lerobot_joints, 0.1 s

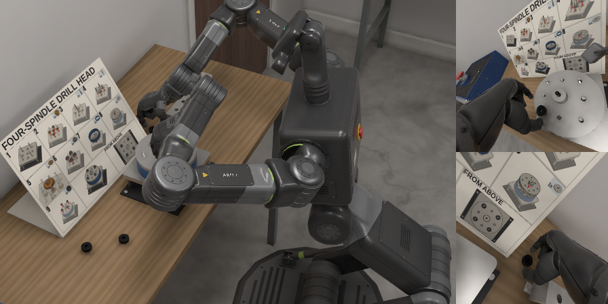R joints 116 32 -113 110 -120 71 -84, 543 -114 28, 0 1 -100, 99 -17 0, 24, tips 15 20 124, 15 74 126, 7 43 74, -10 40 66, -22 39 59. L joints 120 35 -86 130 80 -109 114, 409 121 160, 1 0 -100, -91 -41 -1, 32, tips 15 -15 124, 15 -79 125, 6 -43 74, -10 -40 66, -22 -40 59. Torso joints 186. Camera -45 1357 1391, 17 -71 -68, -97 -23 0
{"right_j1.pos": 115.8, "right_j2.pos": 32.3, "right_j3.pos": -113.2, "right_j4.pos": 109.6, "right_j5.pos": -120.1, "right_j6.pos": 71.4, "right_j7.pos": -84.4, "right_grip.pos": 25, "right_thumb_x.pos": 14.5, "right_thumb_y.pos": 19.8, "right_thumb_z.pos": 124.4, "right_index_x.pos": 14.8, "right_index_y.pos": 74.2, "right_index_z.pos": 125.5, "right_middle_x.pos": 6.5, "right_middle_y.pos": 43.1, "right_middle_z.pos": 73.9, "right_ring_x.pos": -10.0, "right_ring_y.pos": 40.5, "right_ring_z.pos": 65.7, "right_little_x.pos": -21.6, "right_little_y.pos": 39.4, "right_little_z.pos": 59.1, "left_j1.pos": 120.2, "left_j2.pos": 34.7, "left_j3.pos": -85.6, "left_j4.pos": 129.5, "left_j5.pos": 80.0, "left_j6.pos": -108.9, "left_j7.pos": 113.8, "left_grip.pos": 33, "left_thumb_x.pos": 15.4, "left_thumb_y.pos": -14.6, "left_thumb_z.pos": 124.5, "left_index_x.pos": 15.1, "left_index_y.pos": -79.0, "left_index_z.pos": 125.4, "left_middle_x.pos": 6.3, "left_middle_y.pos": -43.4, "left_middle_z.pos": 73.8, "left_ring_x.pos": -9.8, "left_ring_y.pos": -39.9, "left_ring_z.pos": 65.8, "left_little_x.pos": -21.5, "left_little_y.pos": -39.5, "left_little_z.pos": 59.1, "t1.pos": 185.9}

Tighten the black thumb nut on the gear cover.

{"right_j1.pos": 116.1, "right_j2.pos": 32.4, "right_j3.pos": -113.1, "right_j4.pos": 109.8, "right_j5.pos": -119.9, "right_j6.pos": 71.6, "right_j7.pos": -84.5, "right_grip.pos": 25, "right_thumb_x.pos": 14.7, "right_thumb_y.pos": 19.5, "right_thumb_z.pos": 124.4, "right_index_x.pos": 14.8, "right_index_y.pos": 74.6, "right_index_z.pos": 125.6, "right_middle_x.pos": 6.5, "right_middle_y.pos": 43.1, "right_middle_z.pos": 74.0, "right_ring_x.pos": -9.9, "right_ring_y.pos": 40.5, "right_ring_z.pos": 65.3, "right_little_x.pos": -21.6, "right_little_y.pos": 39.4, "right_little_z.pos": 59.2, "left_j1.pos": 124.6, "left_j2.pos": 31.8, "left_j3.pos": -90.7, "left_j4.pos": 127.3, "left_j5.pos": 84.3, "left_j6.pos": -109.5, "left_j7.pos": 123.3, "left_grip.pos": 33, "left_thumb_x.pos": 15.6, "left_thumb_y.pos": -14.1, "left_thumb_z.pos": 124.5, "left_index_x.pos": 15.1, "left_index_y.pos": -78.8, "left_index_z.pos": 125.4, "left_middle_x.pos": 6.4, "left_middle_y.pos": -43.9, "left_middle_z.pos": 73.1, "left_ring_x.pos": -9.9, "left_ring_y.pos": -39.9, "left_ring_z.pos": 65.9, "left_little_x.pos": -21.4, "left_little_y.pos": -39.5, "left_little_z.pos": 58.5, "t1.pos": 183.9}
